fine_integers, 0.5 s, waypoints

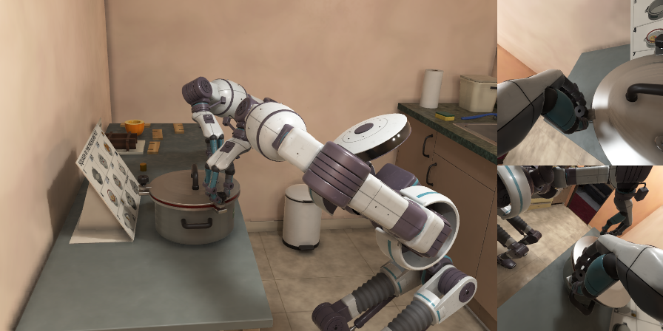R 538 -395 181, 1 0 -100, 5 100 0, 29, tips 21 33 154, 34 82 155, 9 82 155. L 627 -110 181, 0 -1 -100, -89 -46 0, 28, tips 20 -30 154, 34 -78 155, 9 -79 156. Base. Camera 1144 1121 762, -42 -84 -34, -90 43 4
53758,-39469,18130,720,31354,44,2862,2125,3291,15391,3422,8212,15481,874,8175,15476,62659,-11024,18131,26813,-16307,78,2814,2048,-3022,15409,3390,-7841,15542,900,-7911,15577,0,0,0

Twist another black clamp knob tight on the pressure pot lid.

53730,-39545,17949,14367,27994,-54,1091,2367,5583,14648,3257,7085,15134,788,6998,14989,62570,-11085,18057,17101,-26316,16,1021,2333,-6033,14541,3207,-6770,15107,792,-6885,15002,4,-6,-2
